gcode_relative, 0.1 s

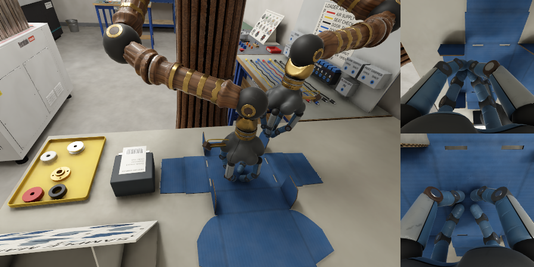R 675 17 21, 0 5 -100, -71 71 3, 24, tips 0 -21 178, 22 0 178, 0 23 179, -22 0 179. L 572 152 120, 2 -6 -100, 71 71 -3, 2, tips 0 10 180, 11 0 181, 0 -11 181, -11 0 180. Base. Camera 1075 -182 549, -76 12 -64, 10 99 6

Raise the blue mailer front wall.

T1 G91 G1 X-0.6 Y-0.4 Z-3.2 A0.0 B0.0 C0.0 S25.2
T2 G91 G1 X-21.3 Y1.9 Z-2.0 A0.8 B-0.1 C0.0 S0.0
